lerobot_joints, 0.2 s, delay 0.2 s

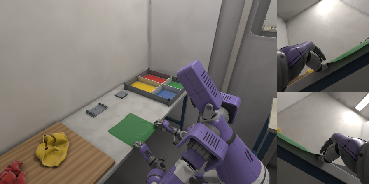R joints 32 36 -48 115 -93 -49 110, 493 -93 811, 92 12 -36, 36 5 93, 8, tips 15 33 125, 21 56 126, 4 57 126, -12 59 122. L joints 57 56 -80 115 -83 -69 123, 495 153 810, 92 -15 -37, -36 6 -93, 15, tips 15 -30 125, 21 -60 125, 4 -61 126, -13 -60 122. Torso joints 334. Base. Camera -26 795 1760, 52 -68 -52, -80 -60 -2
{"right_j1.pos": 31.8, "right_j2.pos": 36.1, "right_j3.pos": -48.4, "right_j4.pos": 114.8, "right_j5.pos": -92.8, "right_j6.pos": -48.9, "right_j7.pos": 110.1, "right_grip.pos": 9, "right_thumb_x.pos": 15.3, "right_thumb_y.pos": 33.4, "right_thumb_z.pos": 124.7, "right_index_x.pos": 20.9, "right_index_y.pos": 56.5, "right_index_z.pos": 125.7, "right_middle_x.pos": 4.1, "right_middle_y.pos": 56.8, "right_middle_z.pos": 125.6, "right_ring_x.pos": -12.4, "right_ring_y.pos": 59.1, "right_ring_z.pos": 121.8, "left_j1.pos": 57.2, "left_j2.pos": 55.7, "left_j3.pos": -80.2, "left_j4.pos": 115.3, "left_j5.pos": -82.7, "left_j6.pos": -69.2, "left_j7.pos": 122.6, "left_grip.pos": 16, "left_thumb_x.pos": 15.4, "left_thumb_y.pos": -30.2, "left_thumb_z.pos": 124.8, "left_index_x.pos": 21.0, "left_index_y.pos": -60.3, "left_index_z.pos": 125.5, "left_middle_x.pos": 4.0, "left_middle_y.pos": -60.8, "left_middle_z.pos": 125.5, "left_ring_x.pos": -12.7, "left_ring_y.pos": -60.4, "left_ring_z.pos": 121.6, "t1.pos": 333.6, "forward.pos": 0.0, "left.pos": 0.0, "turn_left.pos": 0.0}

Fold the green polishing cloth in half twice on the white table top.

{"right_j1.pos": 31.8, "right_j2.pos": 36.1, "right_j3.pos": -48.3, "right_j4.pos": 115.2, "right_j5.pos": -92.4, "right_j6.pos": -48.8, "right_j7.pos": 109.6, "right_grip.pos": 0, "right_thumb_x.pos": 15.4, "right_thumb_y.pos": 42.4, "right_thumb_z.pos": 124.3, "right_index_x.pos": 20.9, "right_index_y.pos": 47.1, "right_index_z.pos": 124.7, "right_middle_x.pos": 4.1, "right_middle_y.pos": 47.9, "right_middle_z.pos": 125.1, "right_ring_x.pos": -12.4, "right_ring_y.pos": 50.6, "right_ring_z.pos": 121.9, "left_j1.pos": 57.3, "left_j2.pos": 55.9, "left_j3.pos": -80.1, "left_j4.pos": 115.6, "left_j5.pos": -82.5, "left_j6.pos": -69.1, "left_j7.pos": 122.4, "left_grip.pos": 0, "left_thumb_x.pos": 15.0, "left_thumb_y.pos": -39.7, "left_thumb_z.pos": 124.8, "left_index_x.pos": 21.1, "left_index_y.pos": -51.8, "left_index_z.pos": 125.6, "left_middle_x.pos": 4.1, "left_middle_y.pos": -51.6, "left_middle_z.pos": 125.6, "left_ring_x.pos": -12.7, "left_ring_y.pos": -52.4, "left_ring_z.pos": 121.6, "t1.pos": 333.6, "forward.pos": 0.1, "left.pos": 0.0, "turn_left.pos": 0.0}
